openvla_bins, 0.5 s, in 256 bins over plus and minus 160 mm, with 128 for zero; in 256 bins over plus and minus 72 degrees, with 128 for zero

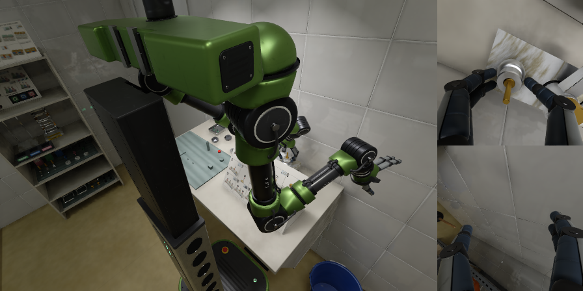R 612 117 782, 88 16 45, 33 -88 -34, 126, tips 0 -75 146, 12 74 147, -12 74 147. L 389 70 1192, 20 80 57, -85 -15 51, 47, tips 0 33 145, 12 -31 146, -12 -31 146. Base. Camera 939, -12 -78 -61

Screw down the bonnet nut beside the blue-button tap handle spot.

128 128 128 128 128 128 255 128 128 128 128 128 128 128 128 128 128 128 128 128 127 127 95 128 128 128 128 128 128 128 128 128 128 128 128
